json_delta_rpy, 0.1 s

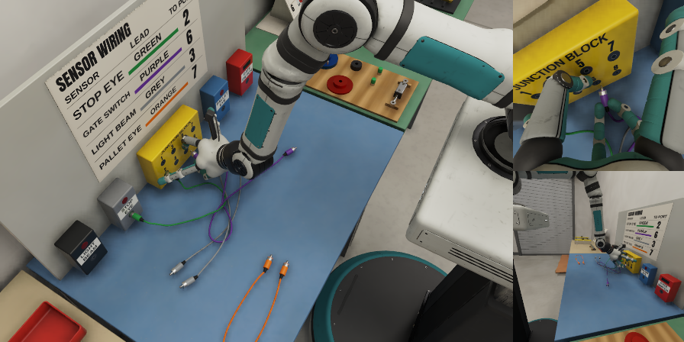R 700 112 61, 79 -13 -59, -61 -16 -78, 37, tips 0 -29 147, 112 -36 130, 9 25 143, -13 21 142, -113 -37 129. Base. Camera 207 618 958, 30 -49 -82, -86 -51 -1

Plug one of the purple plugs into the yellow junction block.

{"arm": {"grip": 0.22, "middle": {"middle_x": 0.7, "middle_y": -0.5, "middle_z": 1.1}}}
